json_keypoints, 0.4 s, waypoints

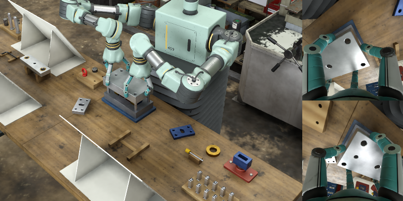R 345 -192 129, 0 0 -100, 15 99 0, 86, tips 0 -28 144, 59 18 148, -60 19 148. L 367 -28 130, -1 1 -100, 14 99 1, 90, tips 0 31 144, 56 -21 148, -63 -25 148. Camera 1532 830 1243, -64 -44 -63, -57 82 1
{"right": {"points": [344.9, -191.5, 249.5, 336.9, -244.1, 129.5, 352.4, -139.2, 129.4], "thumb": [0.0, -28.3, 143.9], "index": [59.0, 17.8, 148.0], "middle": [-60.1, 19.1, 148.2]}, "left": {"points": [367.6, -29.5, 249.8, 374.5, 26.0, 130.3, 358.7, -82.5, 129.3], "thumb": [0.0, 31.1, 144.4], "index": [55.9, -20.6, 147.5], "middle": [-62.9, -24.8, 148.2]}}

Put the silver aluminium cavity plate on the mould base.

{"right": {"points": [342.5, -191.8, 247.6, 335.7, -236.7, 127.5, 348.9, -146.6, 127.6], "thumb": [0.0, -28.2, 143.9], "index": [12.0, 6.6, 140.8], "middle": [-13.5, 8.1, 142.3]}, "left": {"points": [365.3, -28.9, 247.6, 371.4, 18.4, 127.7, 357.7, -75.4, 127.5], "thumb": [0.0, 29.1, 143.4], "index": [4.9, -9.5, 137.5], "middle": [-11.0, -11.7, 142.2]}}
